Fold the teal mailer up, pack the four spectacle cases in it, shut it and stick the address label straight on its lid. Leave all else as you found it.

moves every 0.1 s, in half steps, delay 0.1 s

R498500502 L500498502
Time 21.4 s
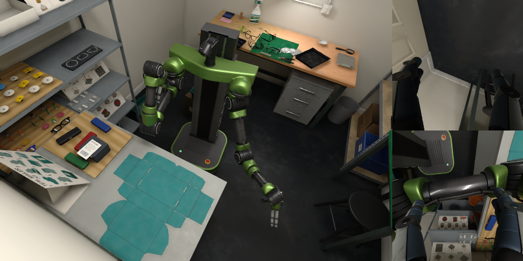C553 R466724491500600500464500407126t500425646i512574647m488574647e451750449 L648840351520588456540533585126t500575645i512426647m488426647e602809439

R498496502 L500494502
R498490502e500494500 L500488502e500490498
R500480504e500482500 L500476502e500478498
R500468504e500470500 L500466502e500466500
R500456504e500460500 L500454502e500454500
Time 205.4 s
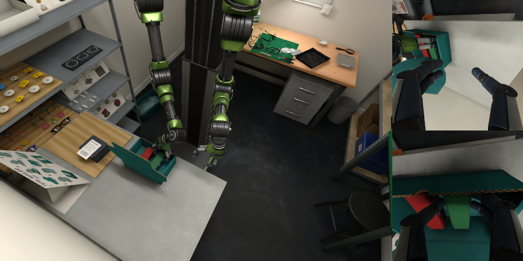C553 R467778415481597483587508452046t500468645i512532646m488531646e466695493 L524742391447585501571545447053t500536645i512465646m488465646e552704484

Rt500497500i500503500m500503500
Rt500496500i500504500m500504500
Rt500492500i500507500m500507500
Ri500505500
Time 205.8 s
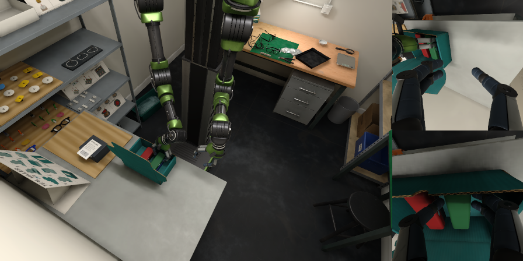C553 R467778415481597483587508452053t500465645i512535646m488535646e466695493 L524742391447585501571545447053t500536645i512465646m488465646e552704484

Rt500496500
hold
hold
hold
R500494502 L482508497511492509500t500503500i500498500m500498500
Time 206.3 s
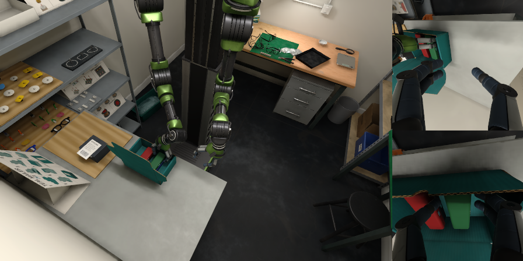C553 R467778415481597483587508452063t500459645i512539646m488540646e466695493 L524742391447585501571545447053t500536645i512465646m488465646e552704484

R502484500 L467520492521482518500t500505500i500496500m500496500
R502454500496500500500 L453528487528476526500t500504500i500496500
R502428502490500499500m500499500 L447532484532474528500t500503500i500496500m500496500
R499424508478500496500 L445532484534472528500t500503500i500496500m500496500
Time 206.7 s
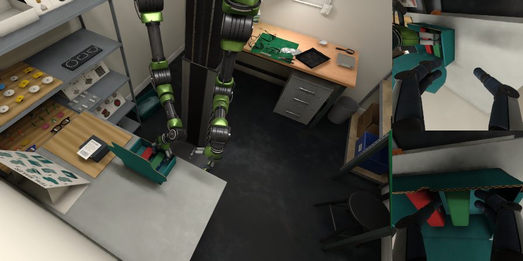C553 R467771414482596480587506451063t500459645i512539646m488539646e465696495 L516746389436577506570561463062t500540645i512461646m488461646e551704478

R495438512468500494500t500504500i500496500m500496500 L445532486534472528500t500504500i500496500m500496500
R477460514467498492500t500505500i500495500m500495500 L445530486534472528500i500496500m500496500
R455474513471494488500t500509500i500491500m500491500 L445530486534472528500t500504500i500496500m500496500
R431484509481490487500t500512500i500488500m500488500 L443524484534472528500
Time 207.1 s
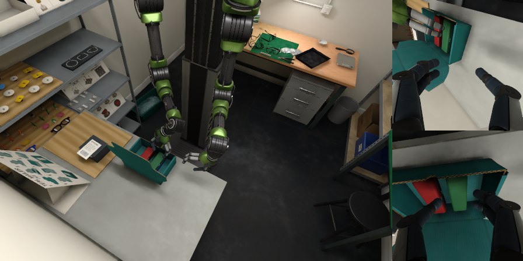C553 R465765416486593466588496452053t500464645i512535646m488535646e461701508 L508751387425566509564575484070t500544645i512457646m488457646e550704471

R415490506487488485500t500512500i500488500m500488500 L441518480534472528500
R405494505491488483500t500512500i500488500m500488500 L438504476534472526500
R405502505493488483500t500504500i500496500m500495500 L436486467536472525500t500499500i500501500m500501500
R423528505495490488500t500504500i500495500m500495500 L431458461538474523500t500495500i500504500m500504500
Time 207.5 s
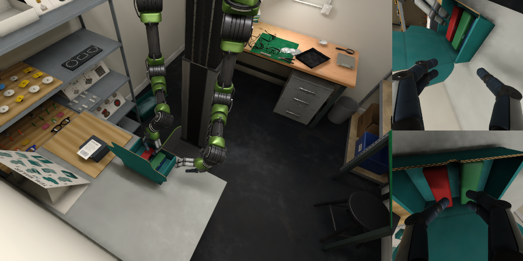C553 R451764416496592460590485458027t500478645i512522646m488521647e455703516 L498752383415553508553584508073t500546645i512456646m488456646e549703463

R445556506497492492500t500504500i500495500m500495500 L425432453541474521500t500496500
R470566504 L420412446541476519500t500495500i500505500m500505500
R486556503498498498500t500504500i500495500m500495500 L418404442543476517500t500493500i500505500m500505500
R496534502t500504500i500495500m500495500 L416402444541476517500t500497500i500503500m500503500
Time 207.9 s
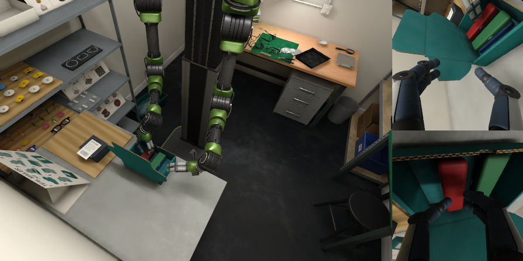C553 R444773416501591459590481462018t500482645i512517646m488517647e454703518 L486740375409542506542584534062t500540645i512461646m488461646e545700451

Rt500504500i500495500m500495500 L415406450539478515500t500496500i500503500m500503500
R500508504t500503501i500495500m500495500 L407428477530488508500t500490498i500509499m500509499
Rt500503501i500495500m500495500 L401454507520498499500t500498500i500502500m500502500
Rt500503501i500495500m500495500 L398478531508506495500t500493499i500506499m500506499
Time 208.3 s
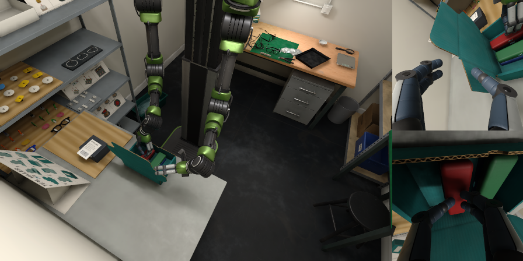C553 R444774416501591458591481462005t500488645i512512647m488510647e454703518 L470728371407537506535578553049t500533645i512466646m488466646e540696441

Rt500503501i500495500m500495500 L403490541501510492500t500504501i500498501m500498501
Rt500504501i500495500m500495500 L431496535486514497500
Rt500504500i500495500m500496500 L460500527472516504500
Rt500504500i500494500 L487502517461518509500i500499500
